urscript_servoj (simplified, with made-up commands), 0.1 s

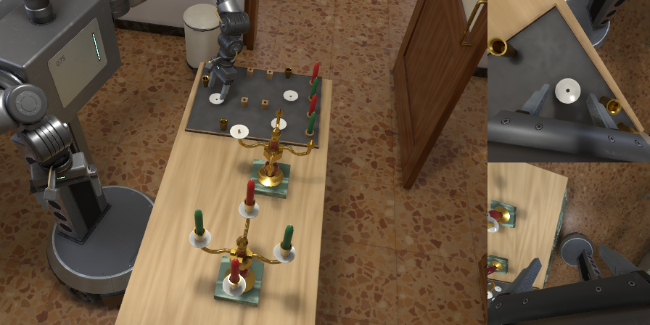R joints 153 53 -125 134 -80 37 -152, 360 -360 1240, 0 0 -100, -72 -70 0, 110. L joints 89 71 -125 110 -55 4 4, 340 434 885, -14 -24 -96, -85 53 0, 72. Torso joints 826. Base. Camera 951 -783 2200, -23 57 -79, 91 41 4
right: servoj([2.6681, 0.9261, -2.1879, 2.3303, -1.3967, 0.6501, -2.6513])
right: rq_move(0)
left: servoj([1.5618, 1.2309, -2.1765, 1.9250, -0.9642, 0.0759, 0.0758])
left: rq_move(89)
set_torso([0.826])
set_base([0.000, 0.000, 0.0000])

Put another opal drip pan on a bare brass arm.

left: servoj([1.4820, 1.1996, -2.1830, 1.8713, -0.8912, 0.0586, 0.0470])
set_base([0.000, 0.000, 0.0002])
